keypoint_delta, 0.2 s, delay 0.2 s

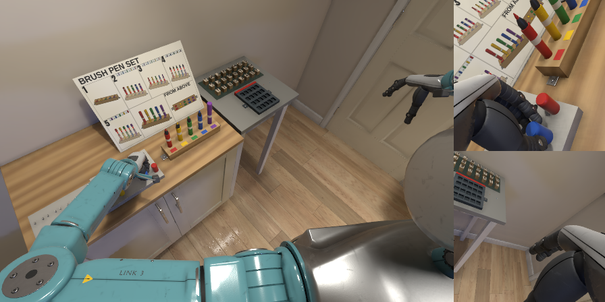R 557 440 492, 0 100 0, -10 0 99, 96, tips 15 -12 123, 21 106 124, 4 106 125. L -253 690 364, -1 100 0, 18 1 -98, 15, tips 15 -30 124, 24 -60 126, 6 -60 126. Base. Camera 742, 5 82 56, 100 -6 0

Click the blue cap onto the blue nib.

L507463509497499514503499486t502480493i499510496m500508496 B500500500
